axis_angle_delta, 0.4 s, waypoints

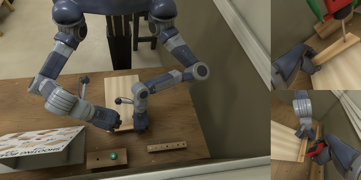R 497 -72 229, -4 -2 -100, 26 97 -3, 35, tips 14 20 124, 22 70 126, 4 70 126, -11 69 121, -28 65 110. L 491 49 56, -8 -3 -100, -100 1 8, 33, tips 14 -22 124, 20 -70 125, 3 -70 125, -13 -70 121, -28 -66 109. Base. Camera 669 5 819, -46 7 -89, 11 99 2

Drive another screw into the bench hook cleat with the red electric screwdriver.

right position: 0.0 0.0 -0.4; rotation: -0.26 0.36 -0.90 0.2; gripper: 2.0; thumb: 0.6 4.7 -2.0; index: -0.1 -2.6 -0.9; middle: 0.0 -1.5 -0.6; ring: 0.0 -0.8 -0.2; little: 0.0 0.0 0.0
left position: 0.0 0.0 -0.1; rotation: -0.30 0.95 -0.04 0.2; gripper: 1.8; thumb: 0.4 -4.4 -1.9; index: 0.0 2.7 -1.1; middle: 0.2 1.5 -0.5; ring: 0.0 0.4 -0.1; little: 0.0 0.0 0.0
